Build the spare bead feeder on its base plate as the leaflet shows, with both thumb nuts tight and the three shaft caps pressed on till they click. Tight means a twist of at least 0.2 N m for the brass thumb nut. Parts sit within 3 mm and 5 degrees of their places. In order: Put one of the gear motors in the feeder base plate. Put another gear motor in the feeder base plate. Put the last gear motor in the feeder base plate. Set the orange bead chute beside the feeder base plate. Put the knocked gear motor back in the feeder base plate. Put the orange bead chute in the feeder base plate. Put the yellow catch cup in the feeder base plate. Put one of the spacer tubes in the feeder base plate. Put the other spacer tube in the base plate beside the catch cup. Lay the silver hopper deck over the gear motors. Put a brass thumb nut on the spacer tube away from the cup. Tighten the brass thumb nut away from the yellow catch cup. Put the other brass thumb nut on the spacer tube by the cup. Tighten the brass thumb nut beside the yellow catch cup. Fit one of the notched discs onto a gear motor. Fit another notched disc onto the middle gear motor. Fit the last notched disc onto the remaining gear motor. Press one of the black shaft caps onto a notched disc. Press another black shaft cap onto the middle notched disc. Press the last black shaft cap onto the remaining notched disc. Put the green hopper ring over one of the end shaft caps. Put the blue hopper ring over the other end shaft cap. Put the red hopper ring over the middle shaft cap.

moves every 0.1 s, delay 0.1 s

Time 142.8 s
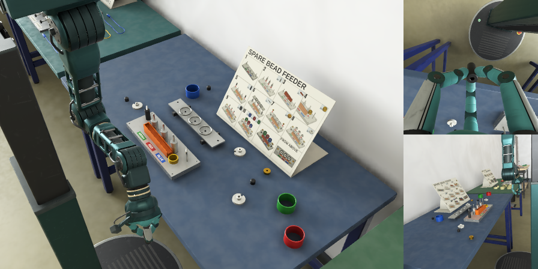C543 R459748418500600500469500595013t500487652i515508652m488507652e415693488

Rt501511494m516494491
Rm516494492
Rt501511495m516494492
R502499503500499500500t501511495m516494492
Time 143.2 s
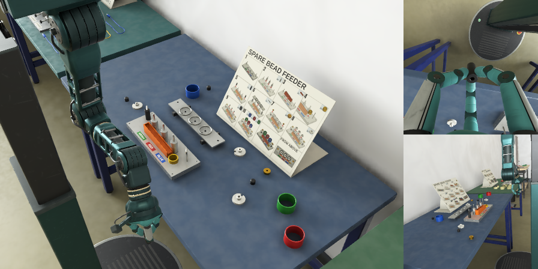C543 R460748418500600500469500595013t500487652i515508652m488507652e414693488

R509496513500496500500m516494491
R518492524500492500500t501511494i483489490m516494491
R526489535500489500500t501511494i483489490m516494491
R529487543500487500500t501511494m516494491
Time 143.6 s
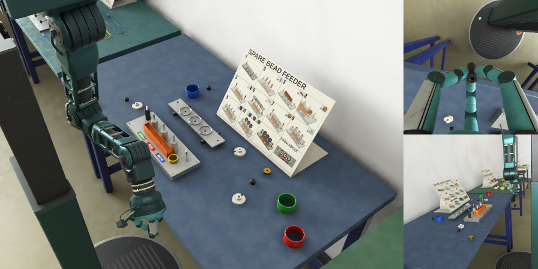C543 R464746424500600499463501593013t500487652i515508652m488507652e411693487

R528486546501486500500t501511495i483489490m516494492
R527486547501486500500t501511495i483489490m516494492
R525486548501486500500t501511495i483489490m516494492
R522486550501486500500t501511494m516494491
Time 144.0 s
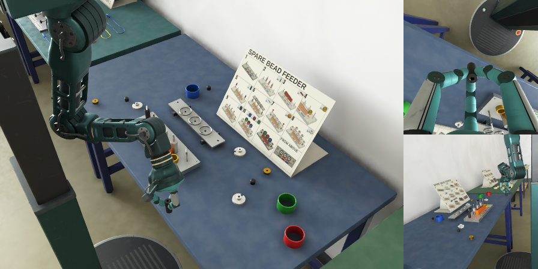C543 R476741443500600499446501584013t500487652i515508652m487507652e403693475

R518486551501486500500t501511494i483489490m516494491
R514486552501486500500t501511494m516494491
R510486554502486500500t501511495i483489490m516494492
R507486554502486500500t501511495i483489490m516494492
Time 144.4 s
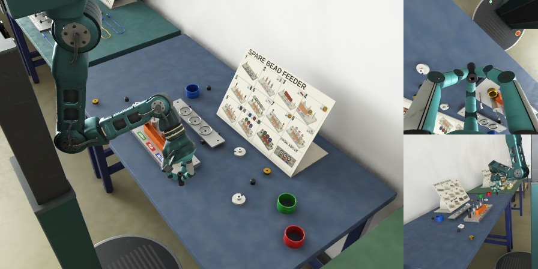C543 R483734464500600498429501571013t500487652i515508652m488507652e409694464

R504487555501486501500t501511495i483489490m516494492
R501490553501486501500t501511494i483489489m516494491
R499495550501487501500t501511494i483489489m516494491
R499502541501489501500t501511494i483489489m516494491
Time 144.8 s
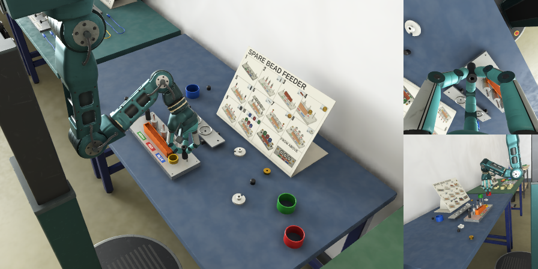C543 R485729488501600499416501554013t500487652i515508652m488507652e421696462

R499509527501492500500t501511494i484489490m516494491
R499512514501495500500t501511494i484489490m516494491
R500508505t501511495i484489490m516494492
R500502501501499501500t501511495i484489490m515494492
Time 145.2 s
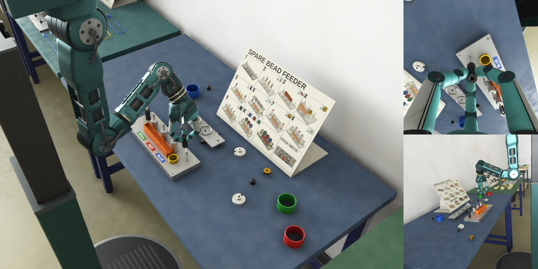C543 R485732500501600499410501544013t500487652i515508652m488507652e425697464

Rt501511495i484489490m515494492
Rt501511494i484489490m515494491
R501501500t501511494i484489490m515494491
R503501501t501511494i484489490m515494492
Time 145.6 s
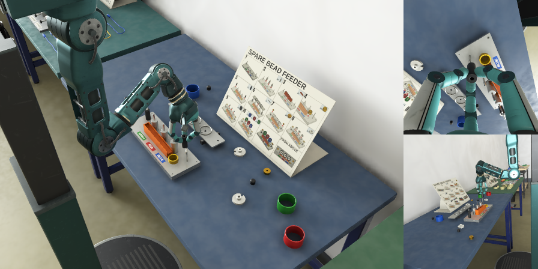C543 R485733501500600500410500543013t500487652i514508652m488507652e425697464

R503502501t501511495i484489490m515494492
R502505501t501511495i484489490m515494492
R500508500t501511495i484489490m515494492
R500510500t501511494i484489490m515494492
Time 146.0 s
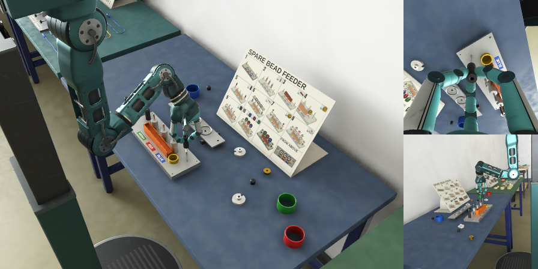C543 R486734501500600500410500543013t500487652i514508652m488507652e426697465

R500513500t501511494i484489490m515495492
R500519500t501511494i484489490m515495492
R500524500t501511495i484489490m515495492
R500526500t501511495i484489490m515495492
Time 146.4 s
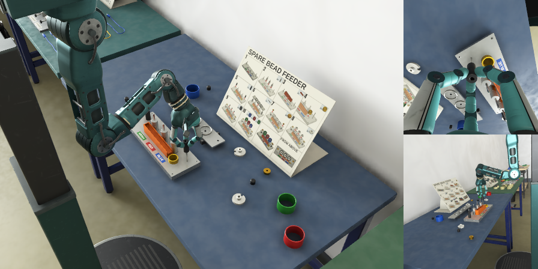C543 R486740501500600500410500543013t500487652i514508652m488507652e424697463

R500524499t501511495i484489490m515495492
R500517500t501511494i484489490m515495492
R500511500t501511494i484489490m515495492
R500507500t501511494i484489490m515495492
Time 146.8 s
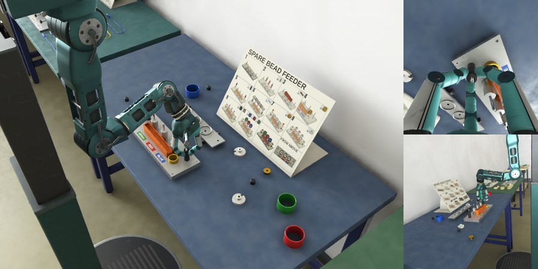C543 R486750501499600500410500543013t500487652i514508652m487507652e423697462

R500505500t501511495i484489490m515495493
Rt501511495i484489490m515495493
Rt501511495i484489490m515495493
Rt501511494i484489490m515495492
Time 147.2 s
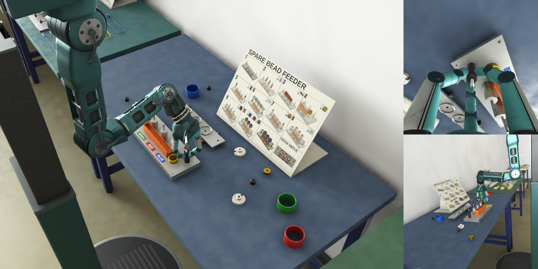C543 R486752501500600500410500543013t500487652i514508652m487507652e423697462

Rt501508496i488491493m511497495
Rt501504498i493495496m506498497
Rt500501500i499499500m501500500
R500499500t500499500i501500500m499500500
Rt500499500m499501500
R500498500t500498499i501501499m499501499
R500497500t500498500i502501500m498501500
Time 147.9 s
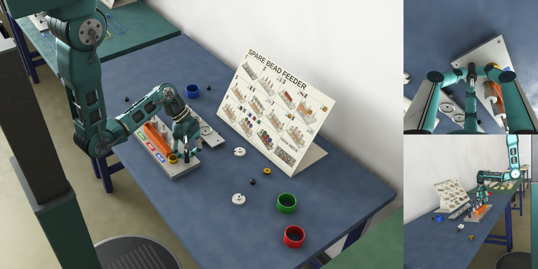C543 R486752501500600500410500543017t500485652i516509652m486508652e423697462

R500493500t500492500i507504500m494504500
R500485500500498500500t500487500i511506500m489506500
R500478504500494500500t500483500i514508500m486508500
R500475512500488500500t500482500i516509500m484509500
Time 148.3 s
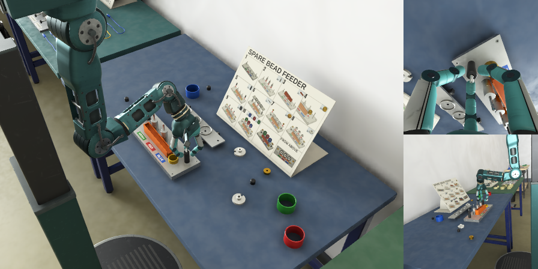C543 R486748501500600500409500542031t500477652i522513652m480512652e423697462

R502478522500483500500t500482500i516509500m484509500
R502488529500481500500t500483500i516509500m484509500
R502497534500481500500t500483500i516509500m484509500
R502503535500481500500t500487500m487507500
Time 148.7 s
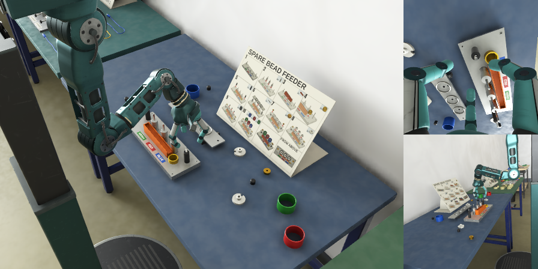C543 R486740509500600500402500520076t500454652i541524652m461522652e426697465

R503506535500481500500i505503500
R502508534501481500500
R502509534501482500500
R502509533501482500500
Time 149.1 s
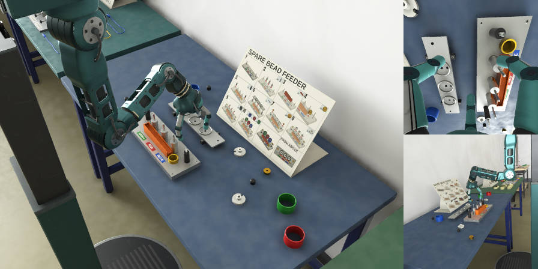C543 R487742525500600499400500492101t500441652i551529652m449529652e431697471

R502508534501481500500
R502508534501481500500
R502508533500482500500
R502508530500484500500
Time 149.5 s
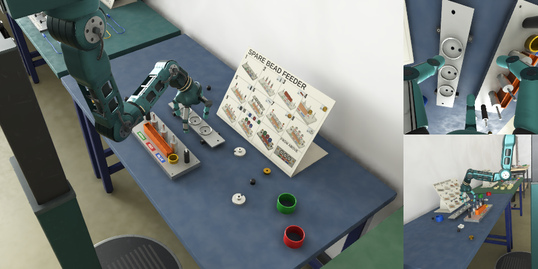C543 R488746539500600499407500464102t500441652i551529652m449530652e436696478

R501507526501486500500
R501505520501489500500
R501502513501493500500
R500501505
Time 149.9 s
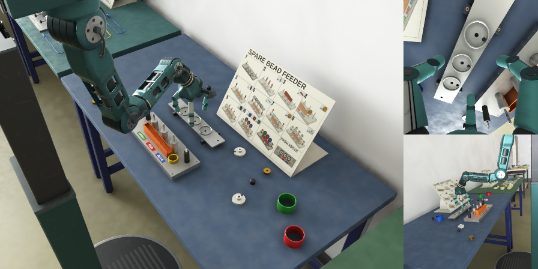C543 R489749551500600499416500445102t500441652i551529652m449530652e440695485

R500500501
hold
hold
R501508499
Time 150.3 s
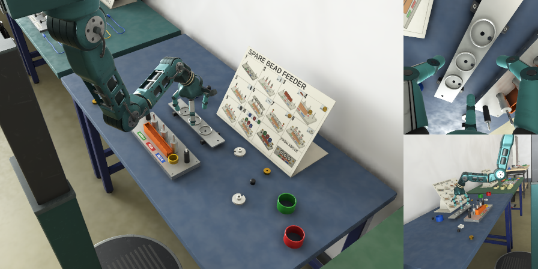C543 R489749552500600500418500443102t500441652i551529652m449530652e440695486

R501516499
R501522500
R501524500
R500521500
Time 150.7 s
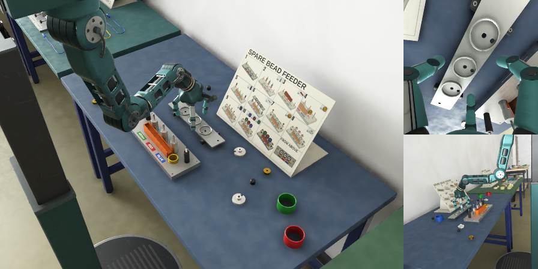C543 R489756552500600499418500443102t500441652i551529652m449530652e440694486

R500515500
R500508500
hold
hold
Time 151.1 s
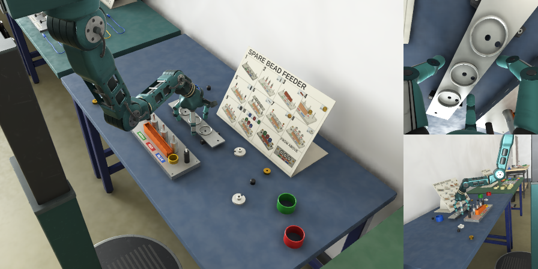C543 R489762552500600500418500443102t500441652i551529652m449530652e440694487

hold
Rt500513500i492496500m508495500
Rt500524500
Rt500523500
Rt500521499
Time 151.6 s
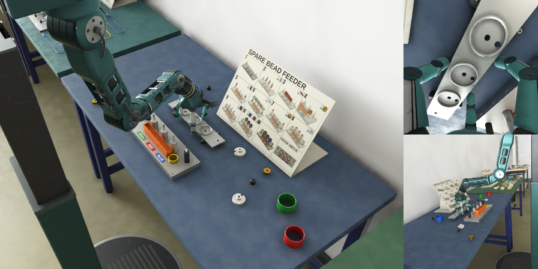C543 R489762552500600500418500443086t500452653i546526652m454526652e440694486

Rt500524496i495497500m505497500
Rt500528494i493496500m507496500
Rt500528493i490494500m510494500
Ri488493499m513493500
Ri485492498m515491499
Ri484491498m517490498
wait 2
R497490497
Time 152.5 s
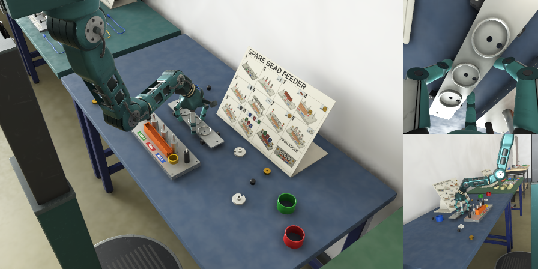C543 R489762552500600500418500443082t500456655i545526653m455526653e440694486

R493479494
R487469489
R479465481
R473466476
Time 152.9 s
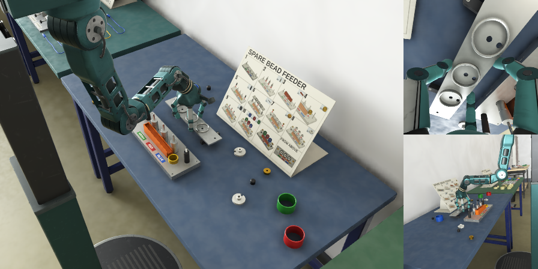C543 R486754549500600500418500443082t500456655i545526653m455526653e438696482

R471469474
R470472473
R470475473
R471480473
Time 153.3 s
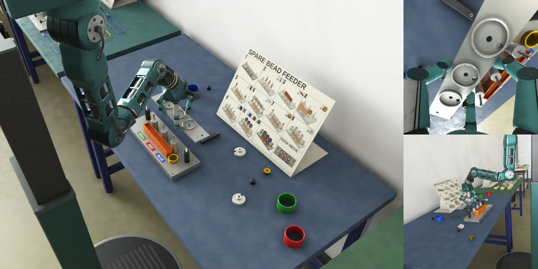C543 R474741538501600500418501443082t500455655i545526653m455526653e430697470

R474486476
R481498483
R489507490
R495507496
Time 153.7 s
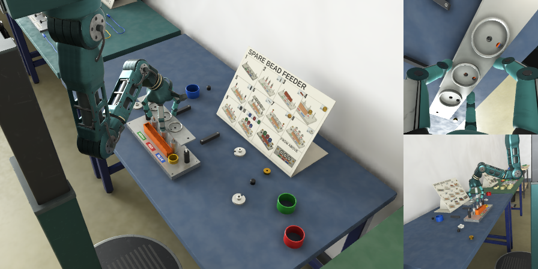C543 R463736528501600500418500443082t500455655i545526653m455526653e426696459

hold
R500500500
hold
hold
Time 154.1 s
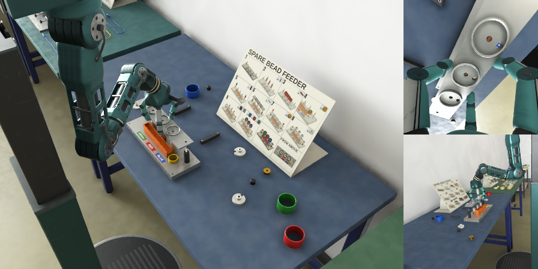C543 R462738527500600500418500443082t500455655i545526653m455526653e425696457

R500501500501500500500
R500503500502500499500
R500504500
R500505499
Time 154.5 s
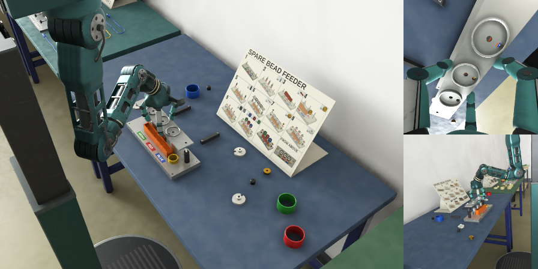C543 R462739527501600501418501443082t500455655i545526653m455526653e425696456

R500505500
R500505500
R500504500
R500504500
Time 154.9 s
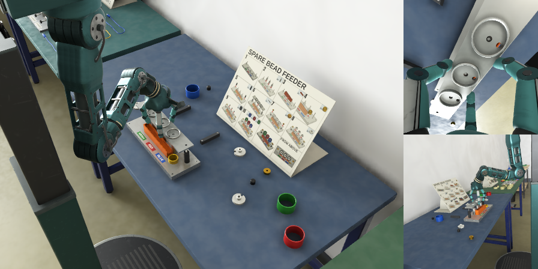C543 R462742527501600501418501443082t500455655i545526653m455526653e425696455

R500505500
R499505500
R499505500
R500504500
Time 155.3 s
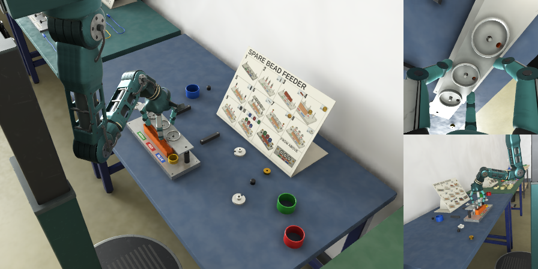C543 R462744527501600501418501443082t500455655i545526653m455526653e424696455

R500504500
R500505500
R500505500
R500504500
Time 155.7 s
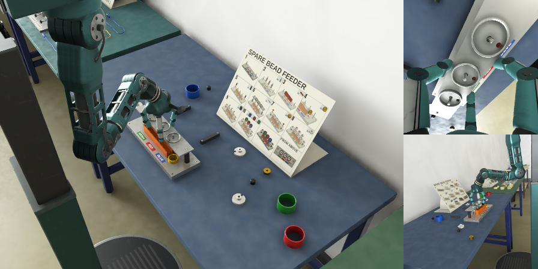C543 R462747527501600501418501443082t500455655i545526653m455526653e424696455

R500504500
R500505499
hold
hold
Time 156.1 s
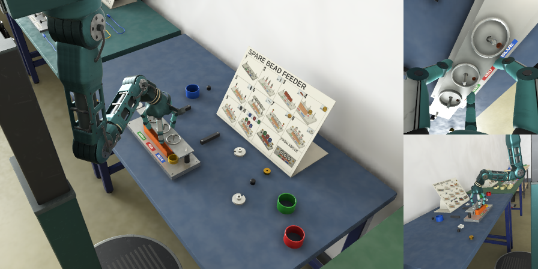C543 R462749527501600502418502443082t500455655i545526653m455526653e424696454

hold
R500501500t500522496i499499500m501499500
Rt500507499i499500500m501500500
R500500500t500499500i499500500m501500500
R500499500t500499500i500500501m500500501
R500499500t500499500i501501500m499501500
R500499500t500499500i502501500m498501500
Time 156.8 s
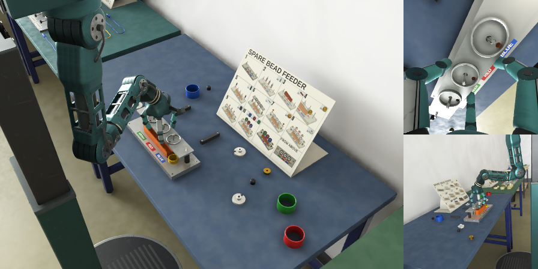C543 R462748527501600501418502443086t500453655i546526653m454527653e424696454

R500498500t500495499i505503499m495503499
R500495500t500485497i511506499m489506499
R500486500500499500500t500484497i513507499m488507499
R497477503500497500500t500491499i507504500m493504500
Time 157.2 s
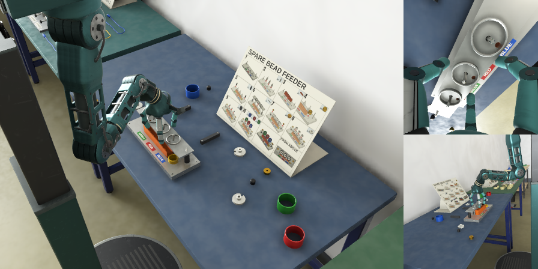C543 R462747527501600501418502443098t500446654i551530653m449530653e424696454

R487473511500494500500t500498500i501501500m499501500
R475475521500491500500i497498500m502499500
R467486528499490500500t500501500i496498500m504498500
R463499531499490500500i497498500
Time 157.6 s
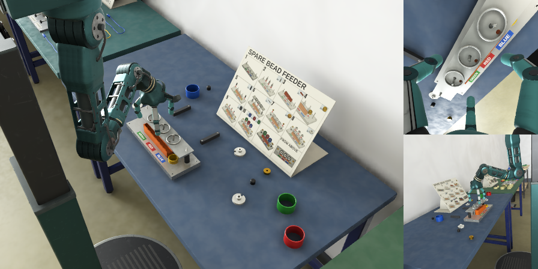C543 R456737532501600502423502437114t500437653i557533652m443533653e427696457

R461507533499490501500
R461510532500490501500
R461510532500490501500
R461510532500489501500
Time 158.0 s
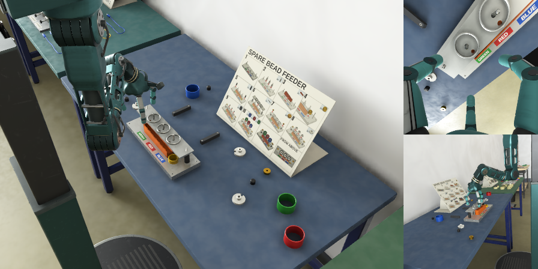C543 R440738545502600501433501426109t500437652i555531652m445532653e429697468

R462510532500489501500
R461510532500490501500
R461510532501490501500
R462510531501490501500
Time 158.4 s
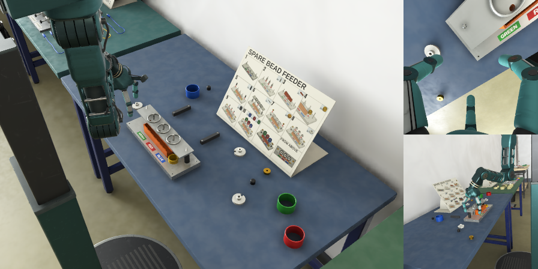C543 R423743559501600500446501416109t500437652i554531652m445532653e427696481

R462510531500490501500
R461510532500490501500
R462510532500489501500
R462510531500489501500
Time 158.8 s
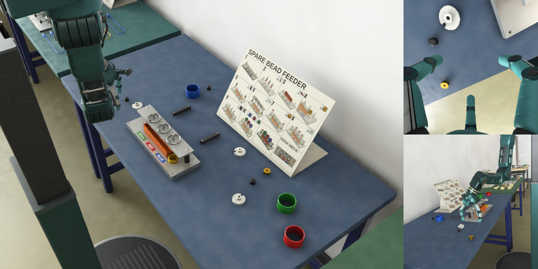C543 R406748573501600500459500409109t500437652i554531652m445532653e420692495

R465509529501491500500
R469508526501492500500
R476506520501494501500
R483504514501495501500
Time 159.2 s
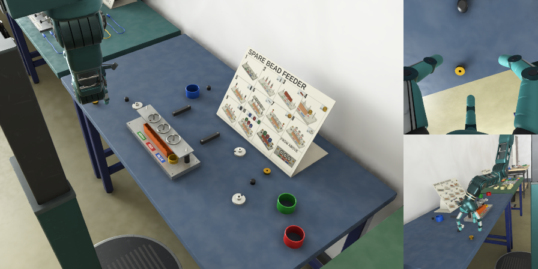C543 R391752586501600499473500404109t500437652i554531652m445532653e412685509

R492502507
hold
hold
hold
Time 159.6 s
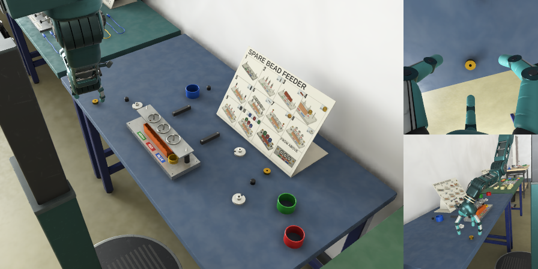C543 R386753590500600500477500403109t500437652i554531652m445532653e409681514

R501512500i497498500m502499500
R501523501t500506500i492496500m506496500
R501525501t500510500i489494500m510494500
R500521501t500510500i489494500m510494500
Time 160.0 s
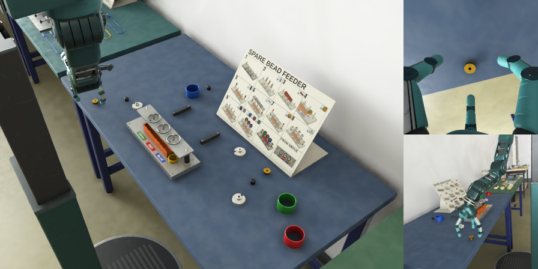C543 R386758590500600500477500403104t500439653i551530652m447530653e408680515

R500512500t500507500i489494500m510494500
Rt500505500i490494500m510494500
R500500499t500505500i490494500m510494500
Rt500510500i490494500m511494500
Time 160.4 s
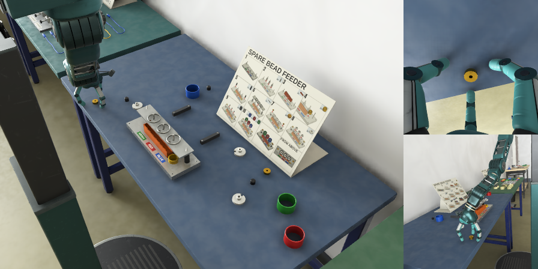C543 R386764590500600500477500403077t500450653i538522652m460523653e407677518

R500500500t500512500i490494500m511494500
Rt500512500i496498500m506496500
Rt500505500i496498500m505497500
Rt500505500i496498500m505497500
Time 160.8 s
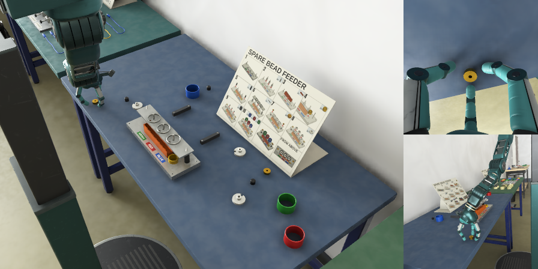C543 R386764590500600500477500403051t500463653i527516652m472516653e407677518

Rt500505500m505497500
Rt500505500i496498500m505497500
Rt500505500i496498500m505497500
Rt500505500i496498500m505497500
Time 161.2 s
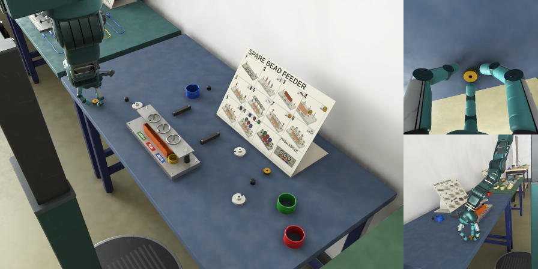C543 R386764590500600500477500403040t500469653i524514652m477513653e407677518

Rt500505500i496497500m505497500
Rt500505500i496497500m505497499
Rt500505500i496497500m506497499
Rt500505500i496497500m505497500
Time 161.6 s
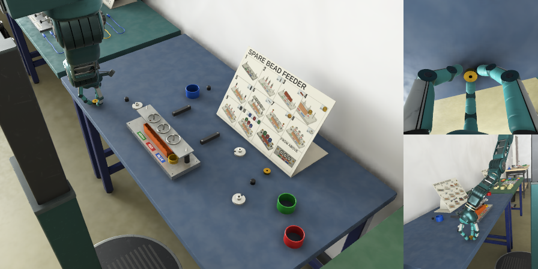C543 R386764590500600500477500403027t500475653i519511653m483510653e407677518

Rt500505500i495497500m501500500
Rt500501499i498499499m502499499
Rt500505498i493496496m508496496
Rt500508496i489494493m512493493
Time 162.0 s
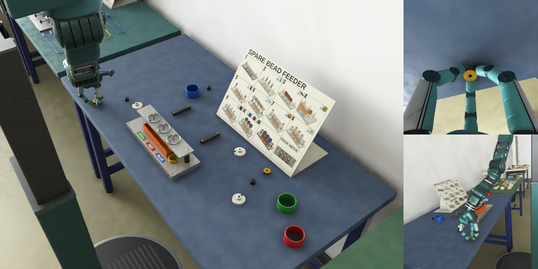C543 R386763590500600500477500403022t500479653i517510653m485509653e407677518

Ri489494494m512493494
hold
Rt500508497
hold
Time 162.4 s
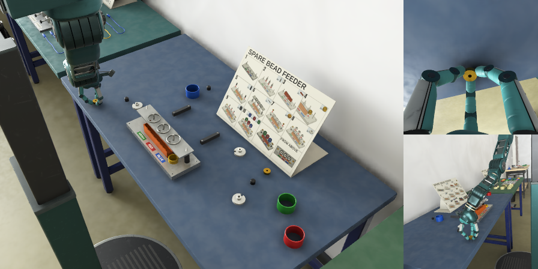C543 R386764590500600500477500403019t500480652i516509652m487508652e407677518

R503498499500501500500i489494495
R511494495500503500500
R522489488500506500500t500509496
R533483482500508500500i488493494m512493493
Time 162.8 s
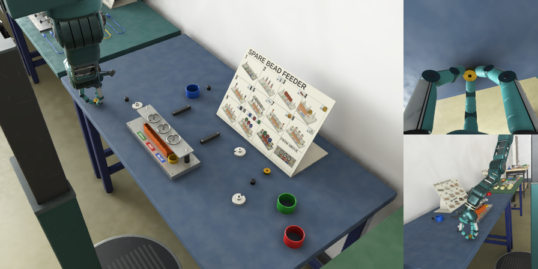C543 R388762589500600500475500403019t500480652i516509652m487508652e408680516

R539479478499510500500t500511495i486492493m514492492
R541478477499511500500i485491492m515491491
R541478478500511500500
R541479479500511500500t500511495
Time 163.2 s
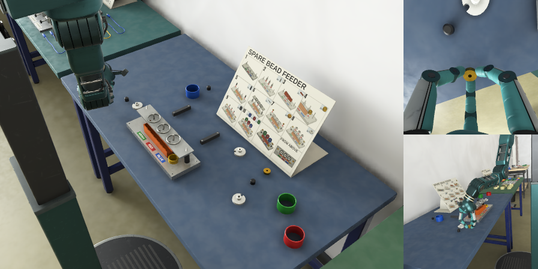C543 R404754580500600500462500408019t500480652i516509652m487508652e418689502

R541479479499511499500
R542479478499511499500
R542479478499511500500
R542479478499511500500
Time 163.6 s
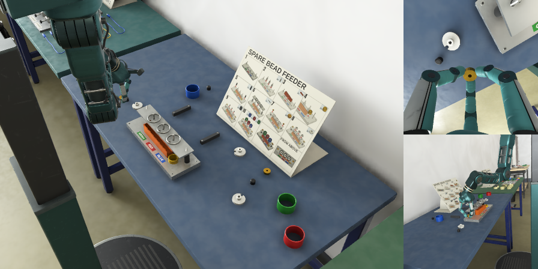C543 R421745571500600501447500415019t500480652i516509652m487508652e425694491

R541481479499511499500
R538487480499510499500
R533495483500509499500
R522505488500507499500
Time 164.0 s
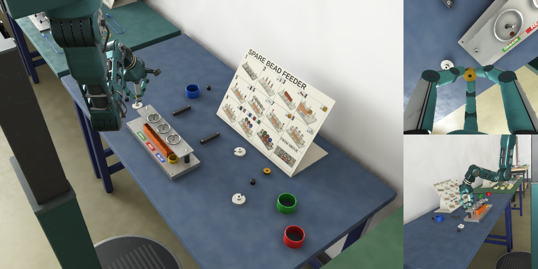C543 R439737562499600500434500425019t500480652i516509652m487507652e429696484

R512510494499504500500
R505507498499502500500
hold
R500500500500500499500
